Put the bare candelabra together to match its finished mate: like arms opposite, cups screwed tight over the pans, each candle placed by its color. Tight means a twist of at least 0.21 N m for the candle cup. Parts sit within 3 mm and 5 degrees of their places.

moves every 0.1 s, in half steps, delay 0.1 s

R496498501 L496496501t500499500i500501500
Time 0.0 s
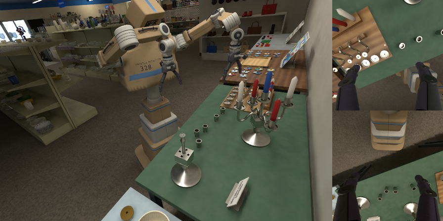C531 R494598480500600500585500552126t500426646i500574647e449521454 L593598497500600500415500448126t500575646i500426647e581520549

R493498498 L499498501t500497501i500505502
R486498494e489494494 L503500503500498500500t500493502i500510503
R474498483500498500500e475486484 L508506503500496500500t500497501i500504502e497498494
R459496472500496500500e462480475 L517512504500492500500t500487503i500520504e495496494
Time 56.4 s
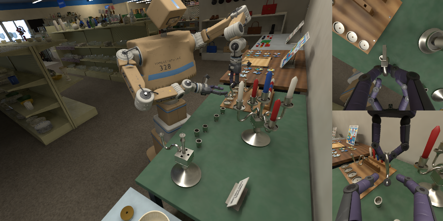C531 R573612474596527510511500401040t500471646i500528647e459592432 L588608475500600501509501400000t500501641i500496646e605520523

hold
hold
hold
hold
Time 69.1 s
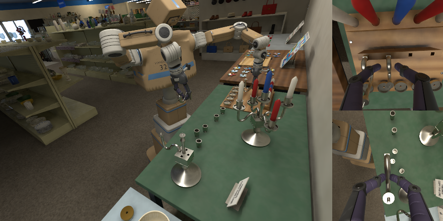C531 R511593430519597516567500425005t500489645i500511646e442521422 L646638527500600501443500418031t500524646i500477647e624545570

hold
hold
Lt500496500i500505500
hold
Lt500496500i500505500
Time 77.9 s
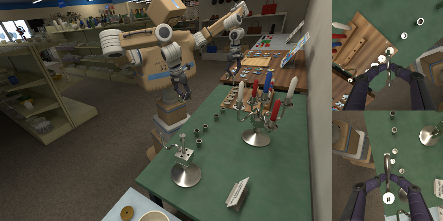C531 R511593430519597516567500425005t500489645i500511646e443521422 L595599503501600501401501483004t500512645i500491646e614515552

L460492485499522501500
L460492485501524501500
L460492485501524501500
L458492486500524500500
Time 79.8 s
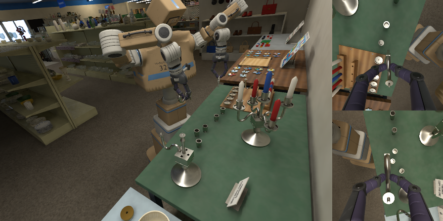C531 R511593430519597516567500425005t500489645i500511646e443521422 L572596494500600500405500532004t500512645i500491646e604508535

hold
hold
hold
B501498501
B503490504
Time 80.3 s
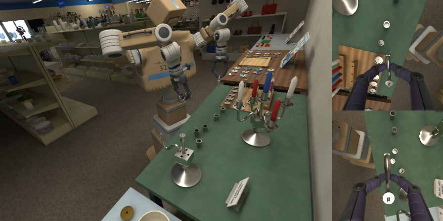C531 R511593430519597516567500425005t500489645i500511646e443521422 L572596494500600500405500532004t500512645i500491646e604508535

B505480508
B508469513
B511459517
R496498501500500500500 B515450521
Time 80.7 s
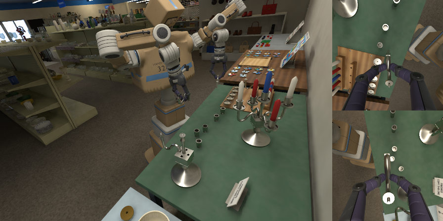C531 R508592425519597517568500427005t500489645i500511646e439521415 L568596490500600500405500530004t500512645i500491646e598508531

R497498500 B517444524
B518439526
B519434528
B519433528
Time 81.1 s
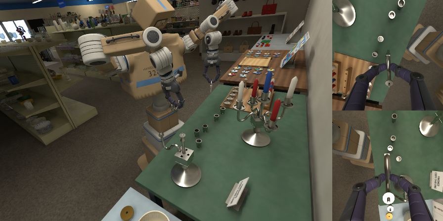C531 R499593409517597518573500432005t500489645i500511646e432521395 L554597478500600500403500523004t500512645i500491646e582508521

B520432528
L497496500501500499500 B519435527
B518439526
B515446523
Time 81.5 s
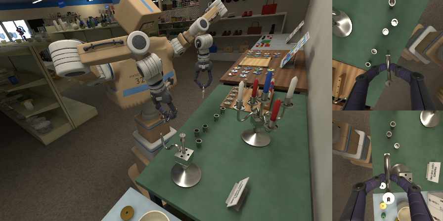C531 R490593388516597519578500438005t500489645i500511646e424521369 L539596461500600501401500515004t500512645i500491646e564508507

L501498507 B513453520
B511461516
B508472511
B505482507
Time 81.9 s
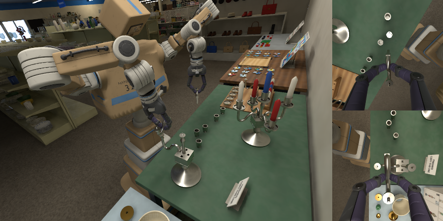C531 R484593373515597520582500442005t500489645i500511646e420521350 L529596449500600501400500509004t500512645i500491646e551508496

hold
hold
hold
hold
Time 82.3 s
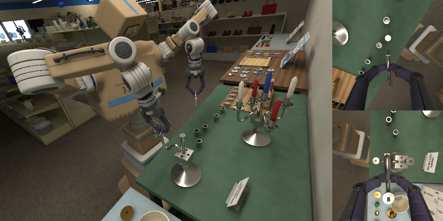C531 R483592370514597520582500443005t500489645i500511646e419521346 L527596447500600501400500508004t500512645i500491646e548508494

hold
hold
hold
hold
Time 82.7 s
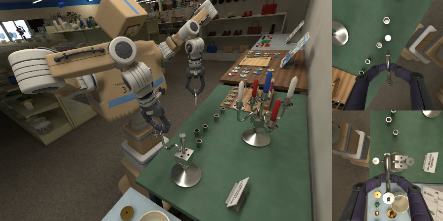C531 R483593370515597521582500443005t500489645i500511646e419521346 L527596446500600501400500508004t500512645i500491646e548508493

R497498500
R496498493
R495500486500502500500
R494504481
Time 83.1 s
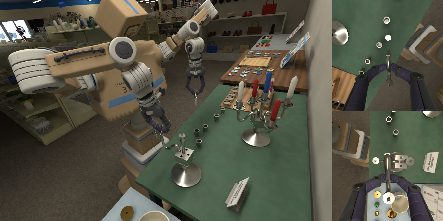C531 R483593369514597520582500443005t500489645i500511646e419521346 L527596446500600501400500508004t500512645i500491646e548508493

R496506477500502500500
R499508474501502499500
R503512473501504499500
R507514475
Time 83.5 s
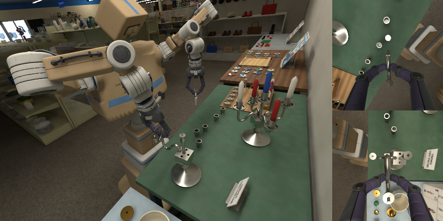C531 R483594364515597521582500442005t500489645i500511646e418522345 L527596446500600501400500508004t500512645i500491646e548508493

R510514478499502499500
R511516482499502499500
R512520484499504499500
R512520484
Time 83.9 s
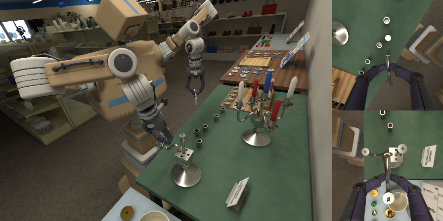C531 R485598359516597521580500441005t500489645i500511646e419525344 L527596446500600501400500508004t500512645i500491646e548508493

R514520485500504500500
R515522489
R515526492500502497500
R513528494500502497500
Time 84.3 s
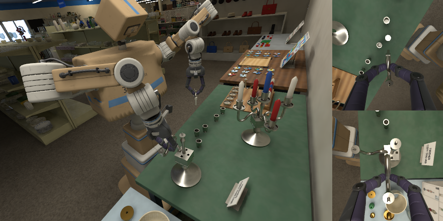C531 R488603356516597521579500439005t500489645i500511646e422528344 L527596446500600501400500508004t500512645i500491646e548508493

R510526496
R510526499
R510522502
R505520503
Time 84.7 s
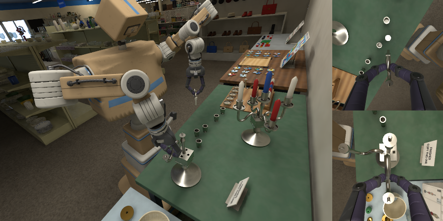C531 R491609355517596521578499438005t500489645i500511646e425532344 L527596446500600501400500508004t500512645i500491646e548508493

R503516503
R500512503
R500508503
R500504503
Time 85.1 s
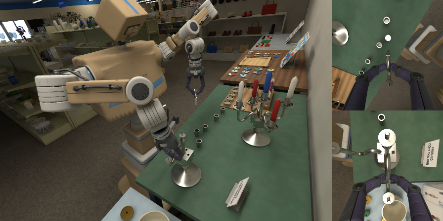C531 R493614355517596521578499438005t500489645i500511646e427534344 L527596446500600501400500508004t500512645i500491646e548508493

hold
hold
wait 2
R496500501
R496502501
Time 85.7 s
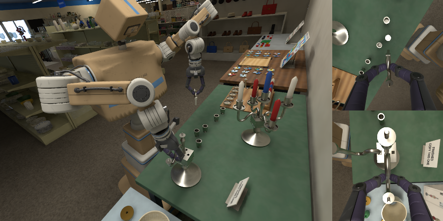C531 R493615355517596521578499438005t500489645i500511646e427535344 L527596446500600501400500508004t500512645i500491646e548508493

R497502500
R499502501
hold
R497498503 Li500543467
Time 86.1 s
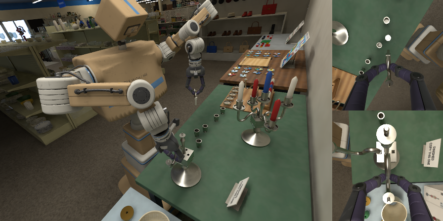C531 R493616355517596521578499438005t500489645i500511646e427536344 L527596446500600501400500508004t500512645i500491646e548508493

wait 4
R499498501
R497500500
R496502501
R496504501
R497504503
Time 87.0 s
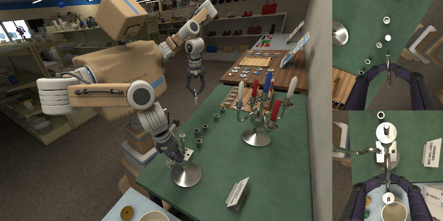C531 R493616355517596521578499438005t500489645i500511646e427536344 L527596446500600501400500508004t500512645i500491646e548508493

hold
R497500503
hold
hold
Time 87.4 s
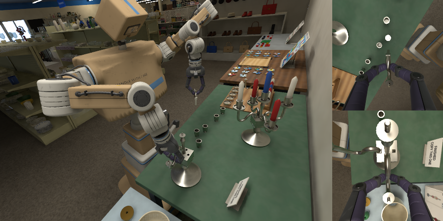C531 R492618355517596521578499438005t500489645i500511646e427537344 L527596446500600501400500508004t500512645i500491646e548508493

hold
R499498501
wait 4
R497496503
hold
hold
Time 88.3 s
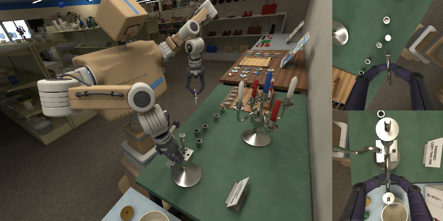C531 R492618355517596521578499438005t500489645i500511646e427537344 L527596446500600501400500508004t500512645i500491646e548508493

hold
R500498503
R500502503
hold
R499500501e507496505
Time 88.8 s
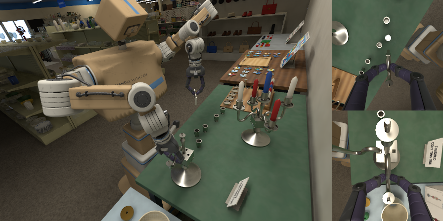C531 R493618355517596521578499438005t500489645i500511646e427537344 L527596446500600501400500508004t500512645i500491646e548508493

R500500503
R500500503
R497504503
R499506501
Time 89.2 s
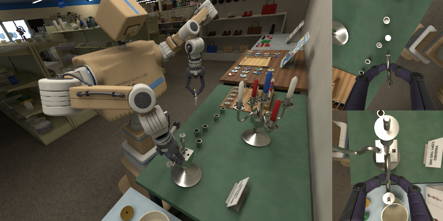C531 R493619355517596521578499438005t500489645i500511646e427537344 L527596446500600501400500508004t500512645i500491646e548508493

R500506503
R500504503
R498506504
R497506503
